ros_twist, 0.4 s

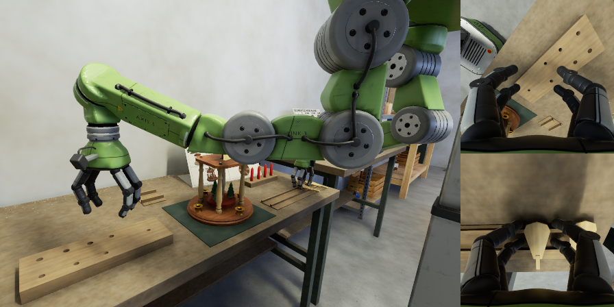R 445 -353 779, 0 0 -100, -1 -100 0, 46, tips 18 -31 146, 18 31 147, -18 31 146, -18 -31 146. L 431 504 921, 0 0 -100, 74 67 0, 63, tips 19 39 146, 18 -39 147, -18 -39 147, -18 38 146. Base. Camera -91 635 1160, 71 -67 -22, -68 -74 5

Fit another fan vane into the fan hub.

right_twist: {linear: {x: 0.000, y: 0.000, z: 0.000}, angular: {x: 0.00, y: 0.00, z: 0.00}}
right_gripper: {position: 0.031}
right_thumb: {thumb_x: 0.000, thumb_y: 0.019, thumb_z: 0.000}
right_index: {index_x: 0.000, index_y: -0.025, index_z: -0.002}
right_middle: {middle_x: 0.000, middle_y: -0.025, middle_z: -0.002}
right_ring: {ring_x: 0.000, ring_y: 0.024, ring_z: -0.002}
left_twist: {linear: {x: 0.000, y: 0.000, z: 0.000}, angular: {x: 0.00, y: 0.00, z: 0.00}}
left_gripper: {position: 0.062}
left_thumb: {thumb_x: 0.000, thumb_y: 0.000, thumb_z: 0.000}
left_index: {index_x: 0.000, index_y: 0.000, index_z: 0.000}
left_middle: {middle_x: 0.000, middle_y: 0.000, middle_z: 0.000}
left_ring: {ring_x: 0.000, ring_y: 0.000, ring_z: 0.000}
cmd_vel: {linear: {x: 0.000, y: 0.000}, angular: {z: 0.000}}
